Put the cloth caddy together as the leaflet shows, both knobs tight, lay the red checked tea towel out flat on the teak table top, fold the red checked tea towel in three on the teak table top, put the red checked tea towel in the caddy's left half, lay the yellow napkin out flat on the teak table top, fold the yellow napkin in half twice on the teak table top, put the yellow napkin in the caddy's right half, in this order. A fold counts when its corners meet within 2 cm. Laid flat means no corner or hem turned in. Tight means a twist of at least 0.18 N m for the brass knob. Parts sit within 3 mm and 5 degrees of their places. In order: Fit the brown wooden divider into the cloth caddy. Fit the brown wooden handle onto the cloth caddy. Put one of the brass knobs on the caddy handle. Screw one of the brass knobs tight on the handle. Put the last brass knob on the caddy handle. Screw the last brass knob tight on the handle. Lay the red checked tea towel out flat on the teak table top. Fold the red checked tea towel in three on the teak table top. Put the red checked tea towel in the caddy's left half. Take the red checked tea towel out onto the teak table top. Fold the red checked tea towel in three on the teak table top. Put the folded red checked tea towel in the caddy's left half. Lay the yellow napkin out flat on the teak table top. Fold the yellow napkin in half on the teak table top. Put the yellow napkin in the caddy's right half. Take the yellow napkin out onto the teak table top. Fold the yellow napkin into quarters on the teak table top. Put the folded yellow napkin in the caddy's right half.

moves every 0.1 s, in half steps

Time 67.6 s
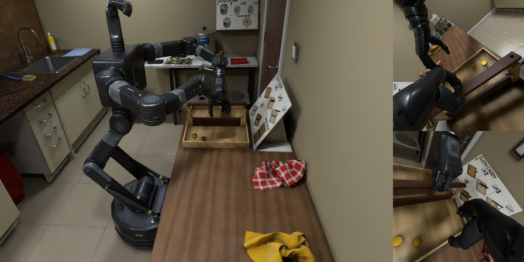C533 R519659549499600501582501558060t515510624i521584625m504584625r488585622l472587609e452611470 L520664586502600502509498600018t516467623i523434625m507434625r490457556l478458551e482608676

L497502501
L497504501t502475490m499512496
L497504501
L497502501e503496495
L499502502
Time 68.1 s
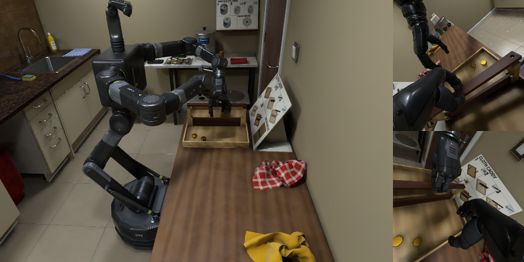C533 R519659549499600501582501558060t515510624i521584625m504584625r488585622l472587609e452611470 L520665586503600502509498600018t516467623i523434625m506434625r490457556l478458551e482609676

hold
L497502501
hold
hold
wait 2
L497500501
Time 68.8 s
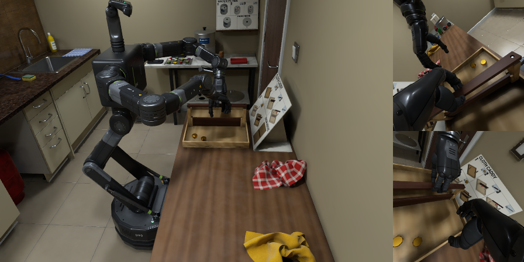C533 R519659549499600501582501558060t515510624i521584625m504584625r488585622l472587609e452611470 L520666586503600502509498600018t516467623i523434625m506434625r490457556l478458551e482609676

L497502501
L497504501
L500504500
L500504500
hold
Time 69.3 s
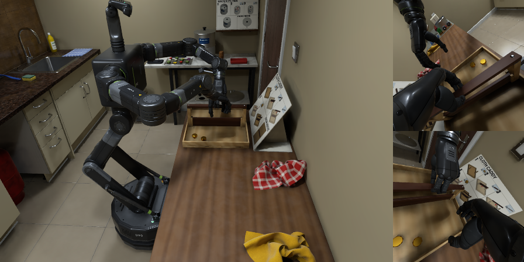C533 R519659549499600501582501558060t515510624i521584625m504584625r488585622l472587609e452611470 L520667586502600502509498600018t516467623i523434625m506434625r490457556l478458551e482610675

L499502502
L499504502
L499504502
L497504501
L500504500
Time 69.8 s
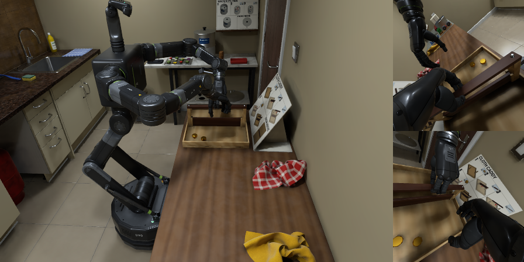C533 R518659549499600501582501558060t515510624i521584625m504584625r488585622l472587609e452611470 L520668586503600502509498600018t516467623i523434625m506434625r490457556l478458551e482610675

L500506500
hold
L499498502t501475490m500512495
hold
hold
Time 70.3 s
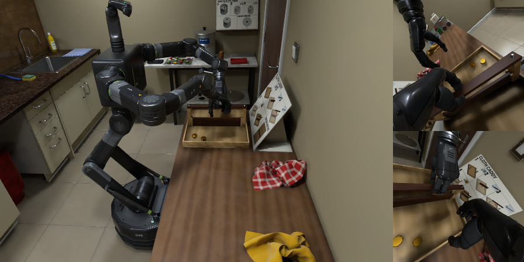C533 R519660549499600501582501558060t515510624i521584625m504584625r488585622l472587609e452611471 L520668586502600502509498600018t516467623i524434625m507434625r490457556l478458551e482611675

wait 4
L498502499
hold
L497504501
hold
hold
hold
L499504502
hold
hold
L497498501500500500500
hold
